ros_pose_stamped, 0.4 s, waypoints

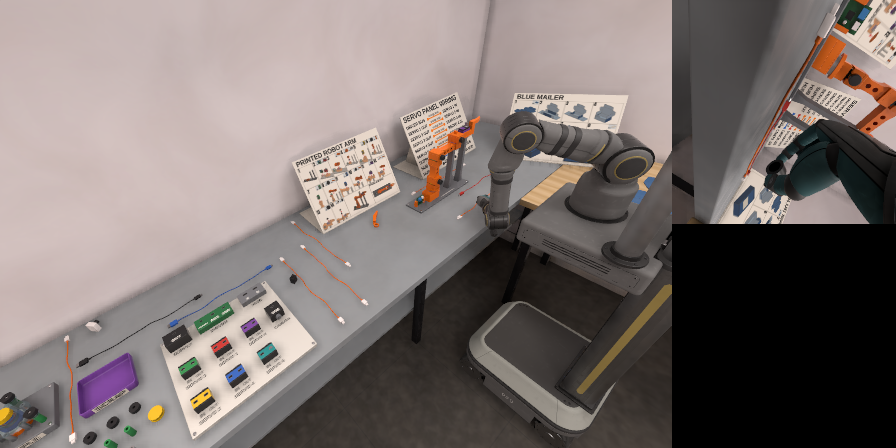R 370 -35 38, 2 -95 -31, 100 0 6, 8, tips 13 24 104, 13 54 106, 6 37 54. Base. Camera -98 996 785, 66 -42 -62, -61 -79 -11
pose: {position: {x: 0.3698, y: -0.0352, z: 0.0375}, orientation: {x: 0.586, y: 0.558, z: -0.398, w: 0.432}}
gripper: {position: 0.0082}
thumb: {thumb_x: 0.0128, thumb_y: 0.0245, thumb_z: 0.1044}
index: {index_x: 0.0128, index_y: 0.0538, index_z: 0.1055}
middle: {middle_x: 0.0055, middle_y: 0.0367, middle_z: 0.0543}
base: {forward: 0.0000, left: 0.0000, turn_left: 0.000}

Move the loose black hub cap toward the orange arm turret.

pose: {position: {x: 0.3699, y: -0.0332, z: 0.0186}, orientation: {x: 0.558, y: 0.559, z: -0.434, w: 0.434}}
gripper: {position: 0.0000}
thumb: {thumb_x: 0.0129, thumb_y: 0.0326, thumb_z: 0.1026}
index: {index_x: 0.0139, index_y: 0.0458, index_z: 0.1035}
middle: {middle_x: 0.0054, middle_y: 0.0367, middle_z: 0.0551}
base: {forward: 0.0005, left: 0.0006, turn_left: 0.000}
